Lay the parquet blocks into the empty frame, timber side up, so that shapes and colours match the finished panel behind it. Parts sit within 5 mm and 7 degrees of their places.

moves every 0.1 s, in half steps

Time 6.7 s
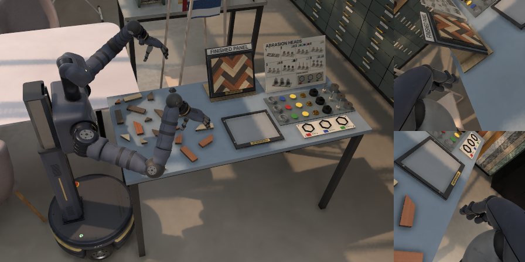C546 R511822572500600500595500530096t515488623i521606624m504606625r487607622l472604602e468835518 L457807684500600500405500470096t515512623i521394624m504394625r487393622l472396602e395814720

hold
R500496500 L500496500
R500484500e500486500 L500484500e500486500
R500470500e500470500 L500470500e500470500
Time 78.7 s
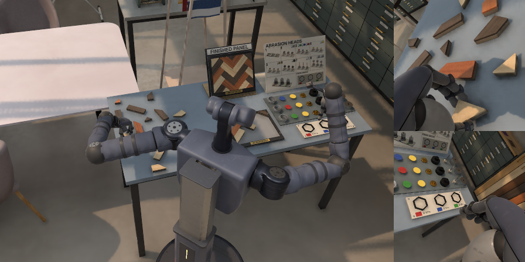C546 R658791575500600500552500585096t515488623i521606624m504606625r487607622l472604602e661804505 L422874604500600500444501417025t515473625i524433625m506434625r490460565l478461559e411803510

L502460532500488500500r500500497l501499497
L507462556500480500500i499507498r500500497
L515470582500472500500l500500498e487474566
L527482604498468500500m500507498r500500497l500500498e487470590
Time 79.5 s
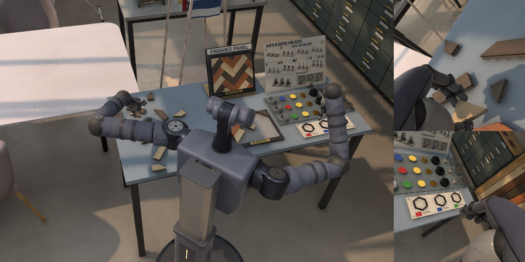C546 R658791575500600500552500585096t515488623i521606624m504606625r487607622l472604602e661804505 L434865639501600499479499402024t516473624i524433625m506434626r490460558l479459553e409793542

L577498603502466502500e530502618
L587498597500464502500e542504615
L597500587500464502500r499499499l500499498
L605500575502466502500
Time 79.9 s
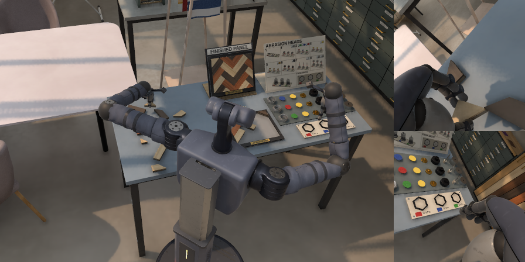C546 R658791575500600500552500586096t515488623i521606624m504606625r487607622l472604602e661804506 L452865660500600499504499400024t516473624i524434625m506434626r490459557l478459552e417794567

L613498560502466502500
L621498546502464500500r500499499e573502599
L626498530500464500500e581496595
L628498514500466502500
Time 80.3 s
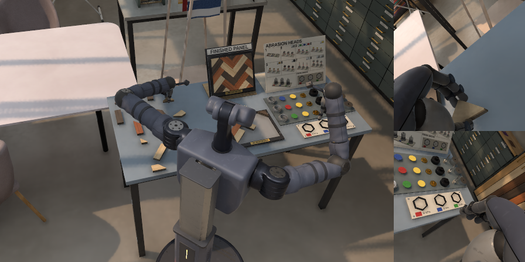C546 R658791575500600500552500585096t515488623i521606624m504606625r487607622l472604602e661804505 L477865670501600499529499404024t516473624i524434625m506434626r490457556l478458551e432795588

L628498500502466502500
L628500488500468500500
L628500478500468500500e601500561
L626500472500468500500
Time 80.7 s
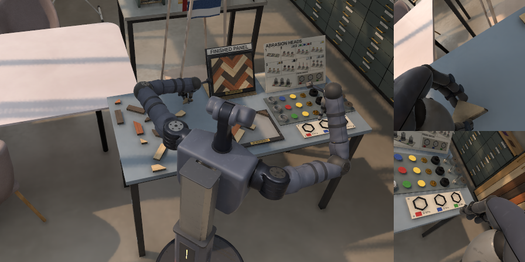C546 R658791575500600500552500585096t515488623i521606624m504606625r487607622l472604602e661804505 L504865669500600500551500414024t516473624i524434625m506434626r490457556l478458550e452795603

L626498466500470500500
L623500460500470500500
L621500456500470500500e620512528
L619500450498468500500e622510518
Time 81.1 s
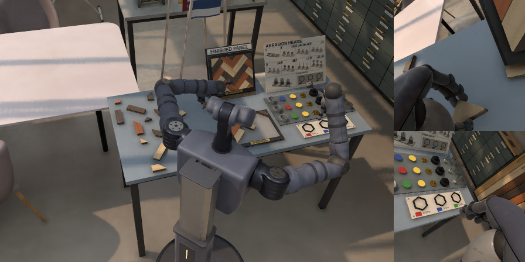C546 R658791575500600500552500585096t515488623i521606624m504606625r487607622l472604602e661804505 L531865661500600500569500428024t516473624i524434625m506434626r490457556l478458550e476798611

L613500444500468500500e616508508
L603500439500470500500
L587504441500472500500
L565512447500474500500
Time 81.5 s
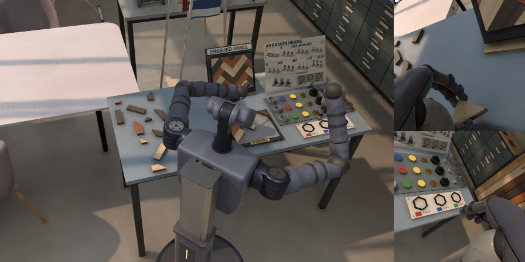C546 R658791575500600500552500585096t515488623i521606624m504606625r487607622l472604602e661804505 L553865649500600500584500445024t516473624i524434625m506434626r490457556l478458550e499801611

L541518459500480500500
L524518474498488500500
L512514486498494500500
L504506494
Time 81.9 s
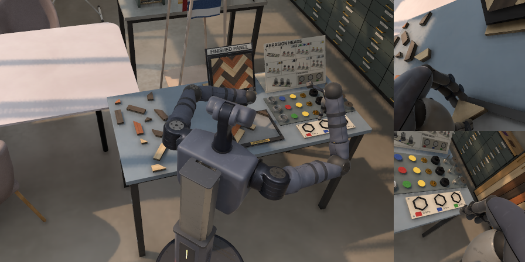C546 R658791575500600500552500585096t515488623i521606624m504606625r487607622l472604602e661804505 L560869642499600500589500454024t516473624i524434625m506434626r490457556l478458550e507804610

hold
hold
hold
L502512500500498500500
